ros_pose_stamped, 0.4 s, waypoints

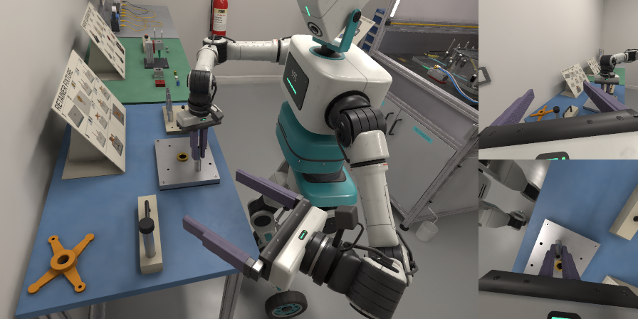R 418 19 96, 0 0 -100, 91 42 0, 15. L 396 435 343, 73 -68 -7, -68 -73 2, 128. Base. Camera 446 761 709, -17 -75 -64, -99 13 11
right_pose: {position: {x: 0.4177, y: 0.0193, z: 0.0963}, orientation: {x: 0.536, y: 0.844, z: 0.000, w: 0.001}}
right_gripper: {position: 0.0155}
left_pose: {position: {x: 0.3964, y: 0.4351, z: 0.3433}, orientation: {x: 0.684, y: -0.260, z: 0.632, w: 0.255}}
left_gripper: {position: 0.1280}
base: {forward: 0.0000, left: 0.0000, turn_left: 0.000}

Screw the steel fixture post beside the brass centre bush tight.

right_pose: {position: {x: 0.4181, y: 0.0189, z: 0.0962}, orientation: {x: 0.849, y: 0.529, z: 0.000, w: 0.001}}
right_gripper: {position: 0.0000}
left_pose: {position: {x: 0.3963, y: 0.4350, z: 0.3436}, orientation: {x: 0.684, y: -0.259, z: 0.633, w: 0.254}}
